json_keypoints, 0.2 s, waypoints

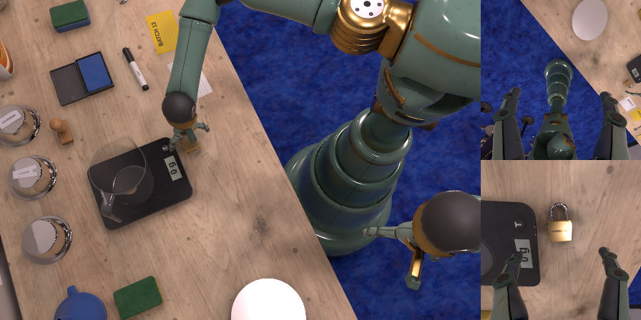R 252 -443 67, -1 1 -100, -78 63 1, 83, tips 0 -48 96, 0 47 97. L 399 -10 405, 0 0 -100, 0 -100 0, 83, tips 0 50 96, 0 -49 97. Camera 563 -187 1050, -29 -12 -95, -36 93 -1
{"right": {"points": [252.9, -443.7, 187.2, 292.5, -474.9, 66.7, 212.1, -410.2, 67.8], "thumb": [0.0, -48.3, 96.4], "index": [0.0, 47.1, 97.2]}, "left": {"points": [399.0, -10.7, 524.9, 398.7, -62.1, 404.8, 398.7, 41.1, 405.0], "thumb": [0.0, 49.7, 96.4], "index": [0.0, -49.3, 96.7]}}

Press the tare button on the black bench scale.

{"right": {"points": [252.4, -443.4, 166.1, 284.2, -468.5, 46.0, 220.0, -417.7, 46.3], "thumb": [0.0, -35.3, 96.4], "index": [0.0, 36.1, 97.2]}, "left": {"points": [398.7, -10.6, 525.0, 398.5, -62.1, 404.9, 398.6, 41.1, 405.0]}}
